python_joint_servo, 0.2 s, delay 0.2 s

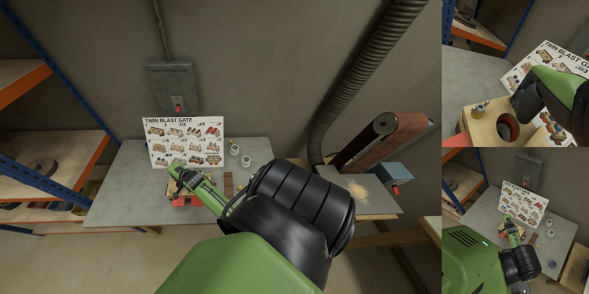R joints -7 2 104 -41 9, 510 -166 93, 33 6 -94, 94 -11 33, 0, tips 21 44 80, 18 45 123, 6 43 75, -10 40 66. Torso joints 890. Base. Head -49 52. Camera 100 -58 778, 41 -47 -78, -75 -66 0
arm.servo_j([-0.113, 0.039, 1.818, -0.722, 0.160])
arm.gripper.move(0.000)
arm.move_thumb(0.021, 0.044, 0.080)
arm.move_index(0.018, 0.045, 0.123)
arm.move_middle(0.006, 0.043, 0.075)
arm.move_ring(-0.010, 0.040, 0.066)
torso.move(0.890)
base.move(0.000, 0.000, 0.000)
head.move(-0.849, 0.900)

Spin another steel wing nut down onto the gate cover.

arm.servo_j([-0.072, 0.013, 1.779, -0.724, 0.143])
arm.move_thumb(0.022, 0.045, 0.081)
arm.move_index(0.017, 0.047, 0.124)
